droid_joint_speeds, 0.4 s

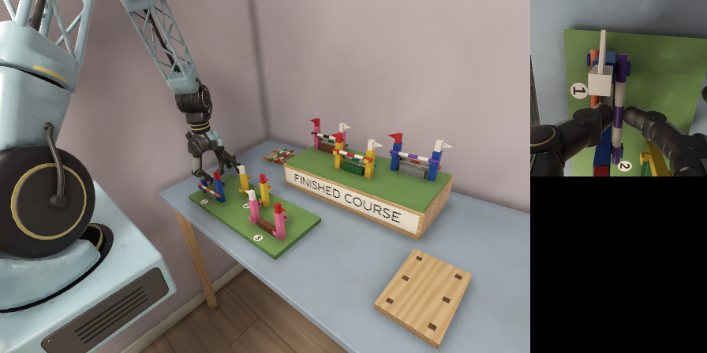R joints -36 36 -1 120 1 24 35, 514 329 92, 0 0 -100, 100 1 0, 8, tips 0 -16 175, 30 94 176, 0 15 178, -30 95 176. Torso joints 500. Base. Camera 114 -432 544, 56 66 -50, 72 -69 -12

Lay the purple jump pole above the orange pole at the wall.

[0.01, -0.07, 0.00, -0.03, 0.00, 0.10, 0.00, 0.89, 0.000, -0.012, 0.000, 0.000, 0.007, -0.004, 0.000, 0.013, 0.001, 0.000, 0.008, -0.004, 0.000, 0.000, 0.000, 0.000]
